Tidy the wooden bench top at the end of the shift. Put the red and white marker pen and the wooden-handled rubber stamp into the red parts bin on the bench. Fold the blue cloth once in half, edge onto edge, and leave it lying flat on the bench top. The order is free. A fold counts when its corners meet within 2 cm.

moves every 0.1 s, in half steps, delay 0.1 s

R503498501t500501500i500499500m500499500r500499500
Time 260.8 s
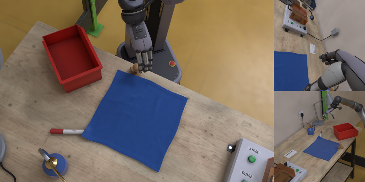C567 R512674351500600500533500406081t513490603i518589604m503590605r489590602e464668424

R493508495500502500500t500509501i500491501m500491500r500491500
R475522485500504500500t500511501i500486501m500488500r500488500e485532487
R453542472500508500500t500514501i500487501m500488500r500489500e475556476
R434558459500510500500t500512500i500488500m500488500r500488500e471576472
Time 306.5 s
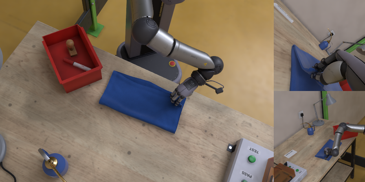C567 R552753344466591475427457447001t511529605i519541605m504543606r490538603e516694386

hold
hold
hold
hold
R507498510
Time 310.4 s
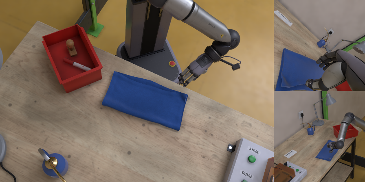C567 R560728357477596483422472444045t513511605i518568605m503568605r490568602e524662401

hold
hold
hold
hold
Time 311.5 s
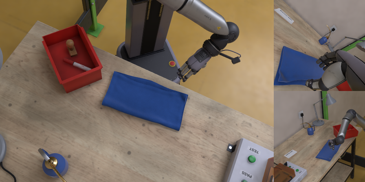C567 R559724360483598488421479442045t513510605i518568605m503568605r490568602e520658404

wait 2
R510522497503504496500
R519546493505508491500
R528572489509510487500
R534584488510512484500e527550465
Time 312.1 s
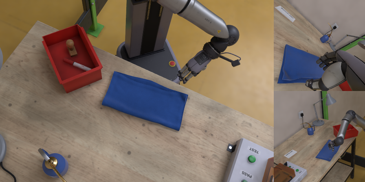C567 R561729359486598490419483444045t513510605i518568605m503568605r490568602e522660403

R536588487510512484500e527556463
R534584488510512484500e526558466
R525572492507508488500
R518558496
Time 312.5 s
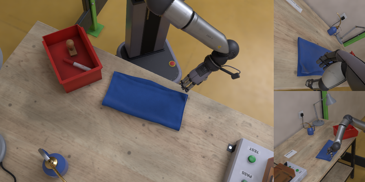C567 R567744357494600497414494449045t513510605i518568605m503568605r490568602e526669397

R508548498
R504542500499502498500
R504536503
R504530503
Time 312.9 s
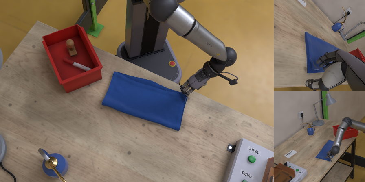C567 R569752356497600498413496451045t513511605i518568605m503568605r490568602e529674395

R504526505500500500500
R506522504
R506518504
R506516504e504514494
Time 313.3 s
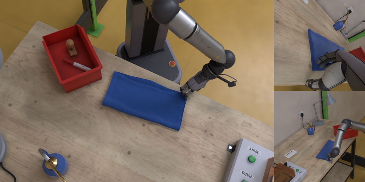C567 R570757356497600498413496451045t513510605i518568605m503568605r490568602e531676394

R506510504
hold
hold
R502500504
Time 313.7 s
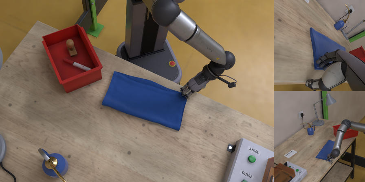C567 R570759357497600498413496451045t513510605i518568605m503568605r490568602e532678393

Ri500499501m500499500
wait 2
R501484502
R501470502
R499456503
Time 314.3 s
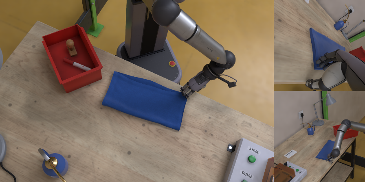C567 R570758357497600498413496451044t513510605i518567606m503568605r490568602e532678393

R498450505
R494436512
R491422518e470460517
R487406524e464452522
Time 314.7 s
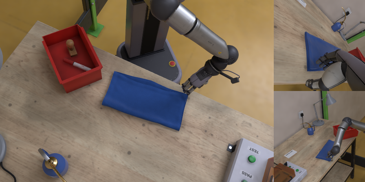C567 R570749358497600498413496451044t513510605i518567606m503567605r490568602e530673395

R485400529e461450525
R485404529e465452528
R488416526e472460525
R493444517
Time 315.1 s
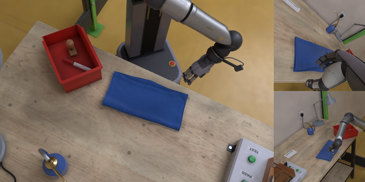C567 R567733362497600498413497451044t513510605i518567606m503567605r490568602e524665399

hold
hold
hold
hold
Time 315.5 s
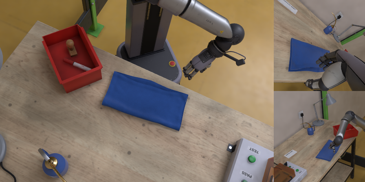C567 R566728363497600498413496451044t513510605i518567606m503567605r490568602e521661401

hold
hold
hold
hold
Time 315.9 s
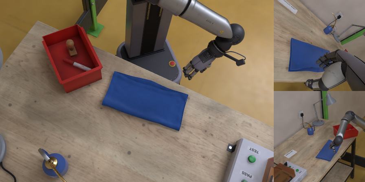C567 R566728363497600498413496451044t513510605i518567606m503567605r490568602e522661401

hold
hold
hold
hold
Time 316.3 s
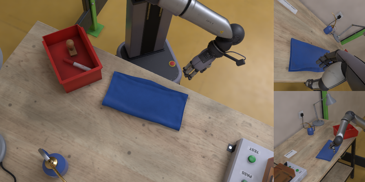C567 R566728363497600498413496451044t513510605i518567606m503567605r490568602e522661401

done
